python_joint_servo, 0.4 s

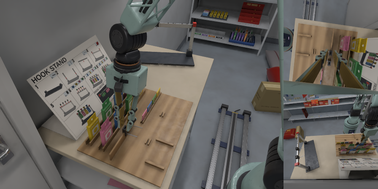R joints 8 18 128 14 36 -110, 566 -27 940, 0 14 -99, 100 0 0, 25. Torso joints 10. Base. Camera 293 426 1529, 31 -70 -64, -91 -42 1
arm.servo_j([0.141, 0.314, 2.241, 0.247, 0.622, -1.916])
arm.gripper.move(0.025)
torso.move(0.010)
base.move(0.000, 0.000, 0.000)

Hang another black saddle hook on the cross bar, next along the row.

arm.servo_j([0.140, 0.336, 2.254, 0.260, 0.588, -1.931])
